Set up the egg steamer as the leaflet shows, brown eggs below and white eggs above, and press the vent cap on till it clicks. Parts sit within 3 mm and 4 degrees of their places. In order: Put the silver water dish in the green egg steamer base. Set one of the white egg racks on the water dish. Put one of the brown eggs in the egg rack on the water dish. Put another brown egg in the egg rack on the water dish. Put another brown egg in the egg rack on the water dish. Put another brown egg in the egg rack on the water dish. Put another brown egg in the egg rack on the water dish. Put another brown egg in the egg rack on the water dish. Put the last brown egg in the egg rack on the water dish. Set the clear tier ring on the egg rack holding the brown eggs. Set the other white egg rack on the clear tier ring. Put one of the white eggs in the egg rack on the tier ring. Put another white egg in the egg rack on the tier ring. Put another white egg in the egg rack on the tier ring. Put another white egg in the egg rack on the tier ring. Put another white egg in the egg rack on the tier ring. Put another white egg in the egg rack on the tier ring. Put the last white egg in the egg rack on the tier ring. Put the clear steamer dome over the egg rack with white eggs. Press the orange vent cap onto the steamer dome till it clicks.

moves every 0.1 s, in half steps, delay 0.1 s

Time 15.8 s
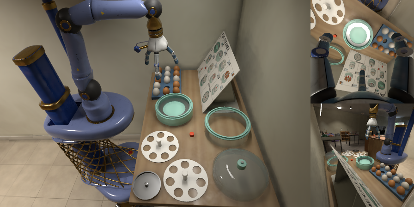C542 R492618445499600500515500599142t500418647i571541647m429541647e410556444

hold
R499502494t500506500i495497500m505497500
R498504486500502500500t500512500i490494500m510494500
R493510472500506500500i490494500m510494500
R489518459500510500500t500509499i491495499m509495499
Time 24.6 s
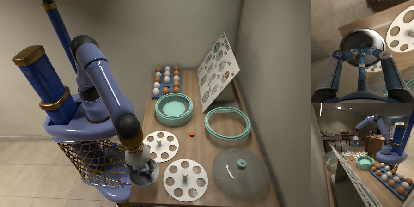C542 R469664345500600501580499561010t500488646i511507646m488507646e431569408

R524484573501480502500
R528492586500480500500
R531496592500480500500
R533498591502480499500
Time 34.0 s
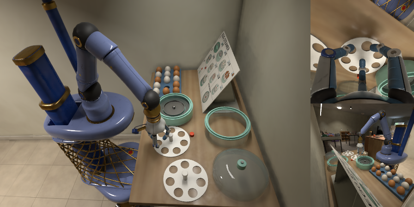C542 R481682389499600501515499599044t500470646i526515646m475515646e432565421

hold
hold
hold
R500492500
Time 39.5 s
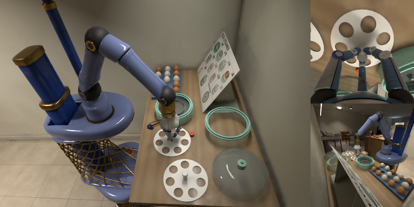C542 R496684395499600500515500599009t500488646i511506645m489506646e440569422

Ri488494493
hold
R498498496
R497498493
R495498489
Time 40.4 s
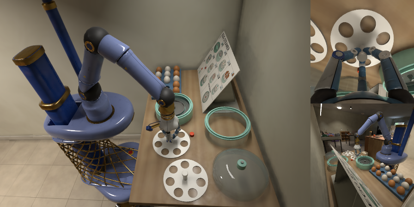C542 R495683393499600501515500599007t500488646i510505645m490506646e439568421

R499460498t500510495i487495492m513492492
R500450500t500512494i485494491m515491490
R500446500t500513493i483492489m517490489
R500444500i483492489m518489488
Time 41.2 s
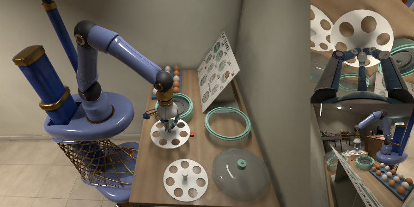C542 R496663394499600500515500599006t500489646i509505645m490505646e431563426

R507490565
R511498577500502500500
R512498579
R511498583
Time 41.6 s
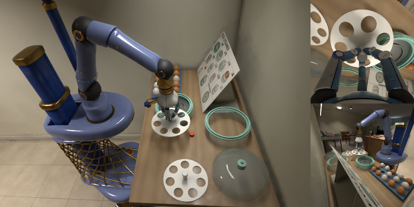C542 R497659407499600500516500599006t500489646i509505645m490505646e428561431

R511498583
R511498583
R512498581
R512500574
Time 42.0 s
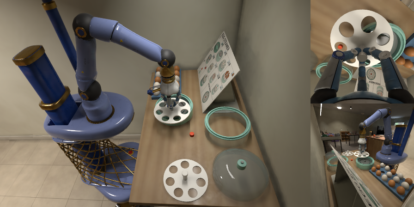C542 R500659425499600500516500599006t500489646i509505645m490505646e428560436

R509502565502502499500
R507506550
R505514533
R503520516
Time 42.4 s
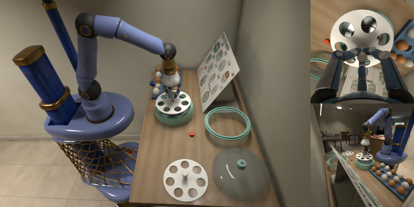C542 R502660439500600500517500599006t500489646i509505645m490505646e429560439

R500522504
R498520501
R500516500
R499508498
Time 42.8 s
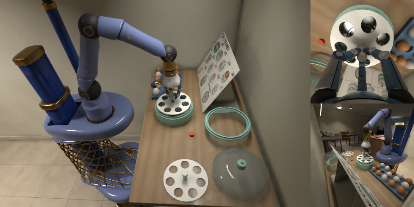C542 R502665442500600500517500599006t500489646i509505645m490505646e432561439

R499502498
Rt501513493m519490488
hold
hold
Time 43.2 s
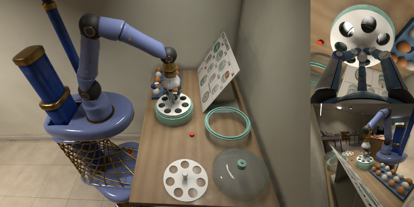C542 R502666442500600501517500599006t500489646i509505645m490505646e432562439

R501502502500496500500
R502504504500494500500
R502502504500496500500
hold
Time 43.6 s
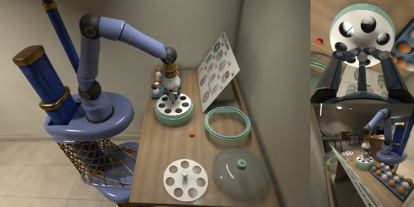C542 R503666442500600501514500599006t500489645i509505645m490506646e433562439

hold
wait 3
R497500499
R497502499
R500502500
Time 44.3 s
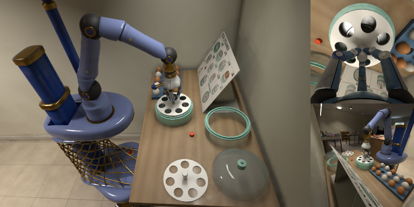C542 R502667442500600501514499599006t500489645i509505645m490506646e433562439

R500504500
R500504500
R502504499
R502504499
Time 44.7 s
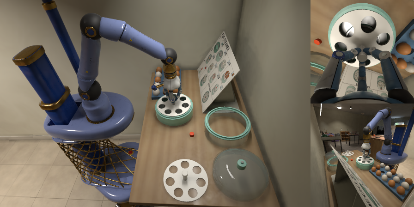C542 R502668442500600501514500599006t500489645i509505645m490506646e433562439

R500504500
R500504500
R500504500
hold
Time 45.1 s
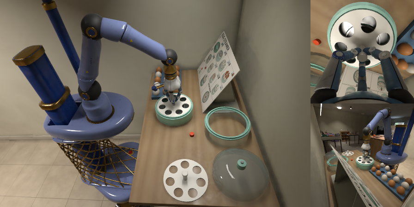C542 R503669442500600501514500599006t500489645i509505645m490506646e434562439

R498502501
hold
R500498500
hold
R500500500
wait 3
Rt501512494m519491488
Rt501506497i492496496m509495495
Rt500499500i500500501m500500501
Ri501501500m499500500
Rt500498500i501501500m499501500
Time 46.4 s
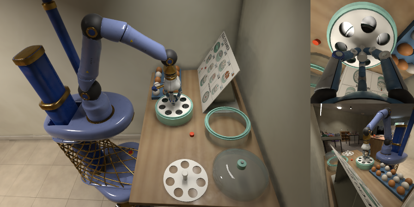C542 R503669442500600501514499599010t500487646i511506646m488506647e434562439

Ri502501499m499501499
Rt500497499i503502499m497502499
Rt500491500i509505500m491505500
Rt500485500i514508501m487508500
Rt500486501m488507501
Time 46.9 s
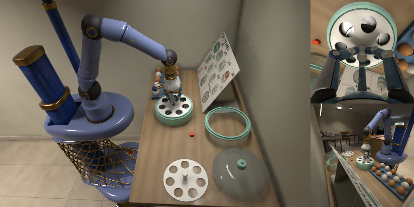C542 R503669442500600501514500599026t500478646i518510645m481510646e434562439

hold
Ri504503501
hold
Rt500499500
Ri501500500
hold
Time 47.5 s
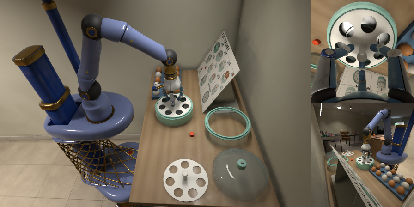C542 R503669442500600501514500599045t500469646i527515646m474515646e434562439

hold
R500492500
R500482500
R500468500
R500456500500498500500
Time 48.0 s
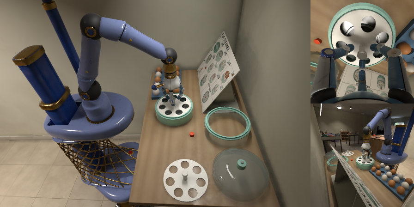C542 R503666442500600501514500599045t500469646i527515646m474515646e433562439

R498454505500496500500
R497460512501494502500
R495476522499482503500
R491490531498470501500
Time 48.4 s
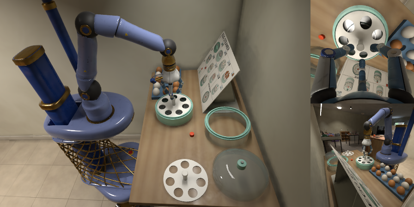C542 R502657445499600500506500600045t500469646i527515646m474515646e428560440

R489498537500466500500
R488502539500466500500
R489504541500468500500
R490502543500466500500
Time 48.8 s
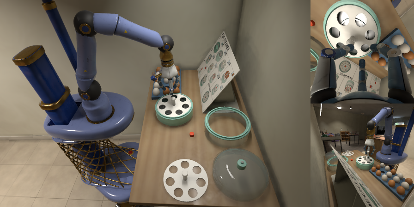C542 R499657454499600499480500598045t500469646i527515646m474515646e427559442

R491502540501466502500
R491502540503466501500
R491504540502468499500
R489504541500468500500
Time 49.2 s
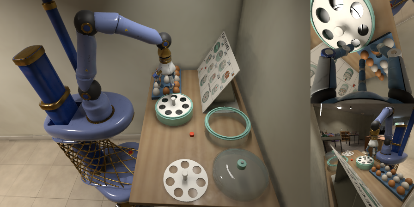C542 R497658463499600500456500590045t500469646i527515646m474515646e427559443

R489502541500466500500
R489502541500466500500
R490502538500466500500
R490502538500466500500
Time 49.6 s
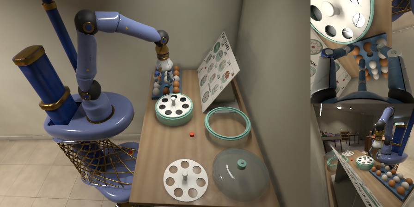C542 R495658472499600499434500575045t500469646i527515646m474515646e427560445

R490506534502468499500
R492512529503468501500
R495522522501478502500
R496532520500488500500
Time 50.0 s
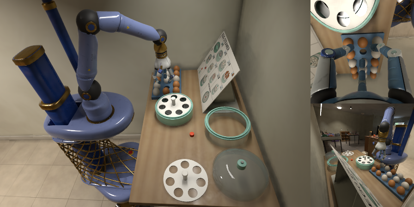C542 R493661478499600500420500560045t500469646i527515646m474515646e428560446

R496538511
R500540504
R503532501
R500522500
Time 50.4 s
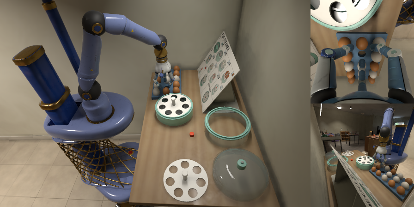C542 R493669480499600499418500557045t500469646i527515646m474515646e433562446

R500510500
hold
hold
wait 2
R499506498
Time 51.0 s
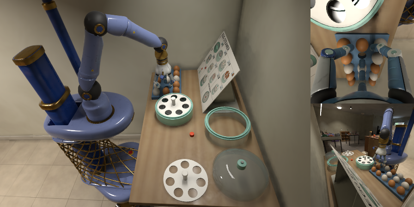C542 R493671480499600500418500557045t500469646i527515646m474515646e435563447

R499514498
R500522500
R501526502
R503526501
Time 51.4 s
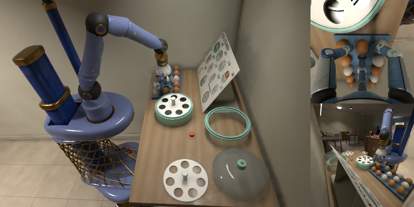C542 R493675480499600500418500557045t500469646i527515646m474515646e438564447

R502528499
R500524500
R498518501
hold
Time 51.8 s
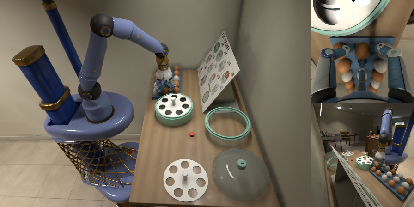C542 R494680480499600499418500557045t500469646i527515646m474515646e440565447

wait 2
R500500500
Rt500502500i498499500m502499500
Rt500504500i496498500m504498500
Rt500504500
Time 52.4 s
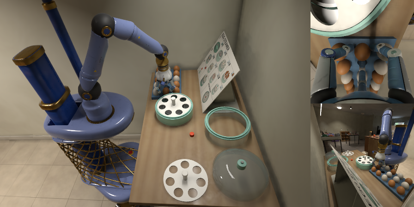C542 R493681480499600500418500557042t500471646i525515646m475514647e441566447

Rt500504500i496498500m504498500
Rt500505500i499500500m500501500
Rt500502500i497498499m503498499
Rt500505498i493496497m508495497
Ri492495497
Rt500503498i494497498m507496497
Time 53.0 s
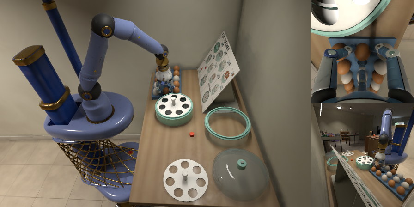C542 R493681480499600500418500557037t500473646i523513646m477513646e441566447

hold
Rm506497498
Rt500504499
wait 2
R502490499
R502480499
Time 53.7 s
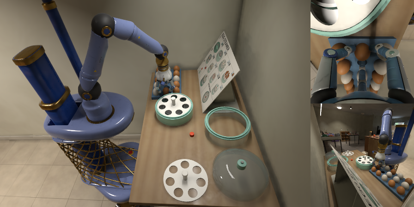C542 R494680480499600500418500557037t500473646i523513646m477513647e440566447

R501464502
R499450503
R498442501
R499440498
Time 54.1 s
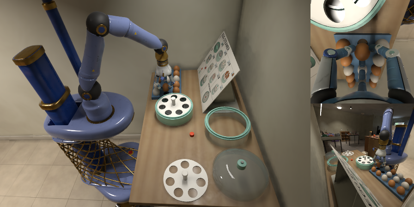C542 R494672480500600500418500557037t500473646i523513646m477513647e437563447

R502440499t500505498i493497497m507496497
R502442499i493496497m508496497
R503444492t500506498i492496497m509495497
R507448481500502500500
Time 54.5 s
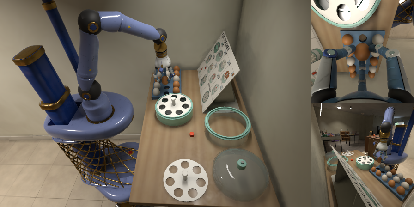C542 R494657480500600500418500557037t500474646i523513646m477513646e428560446

R512462456500512500500
R519478433499522503500
R527490418499528503500
R529498413500528500500
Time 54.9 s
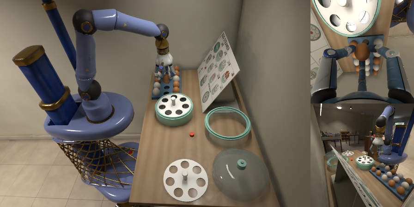C542 R498651466499600500427499568037t500474646i523513646m477513647e426559443

R526500412499528498500
R523500409499528498500
R524500406498528501500
R524498406498528501500
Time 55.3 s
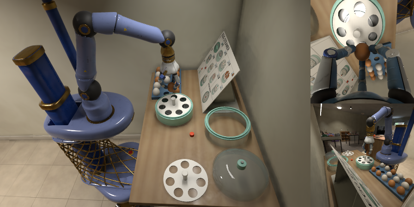C542 R503651449499600500441499581037t500474646i523513646m477513647e427559440

R522498416500524500500
R520500426499522498500
R516512446497518499500
R512522465498512501500
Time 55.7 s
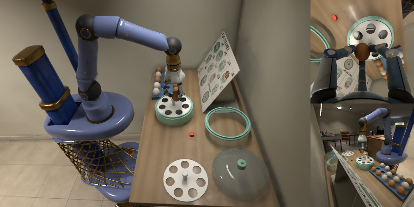C542 R508652430499600500458500591037t500474646i523513646m477513647e432562434

R507530481
R501534493
R499536498
R498536501
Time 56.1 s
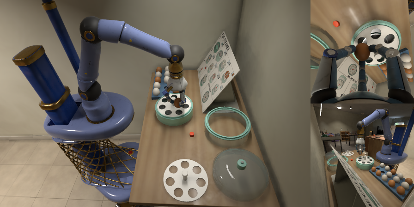C542 R508660427498600500460499592037t500474646i523513646m477513647e435564433

R498534501
R498534501
R500528500
R500518500
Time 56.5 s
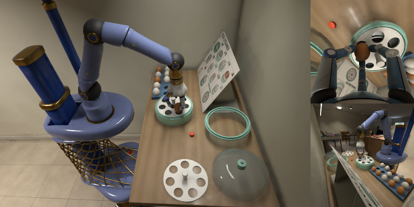C542 R508667427498600500460500592037t500474646i523513646m477513647e437565432

R500510500
hold
hold
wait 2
R500500500503500496500
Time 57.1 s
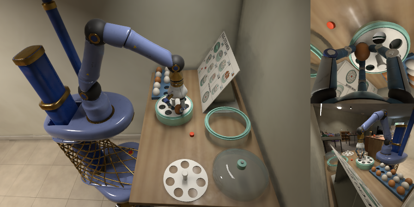C542 R508669427499600500460500592037t500474646i523513646m477513647e438565432

R498502501505500496500
R498502501505500497500
R500502500504500498500
R500502500
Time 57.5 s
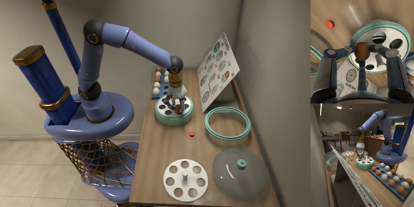C542 R508669428501600502460498592036t500474646i523513646m477513647e438565431

R500502500
hold
R500502500
R500502500
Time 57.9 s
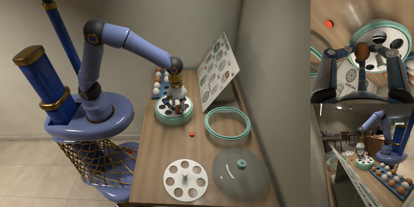C542 R508670428501600503460498592036t500474646i523513646m477513647e438565431

R500504500
R500504500
R500502500
R500502500
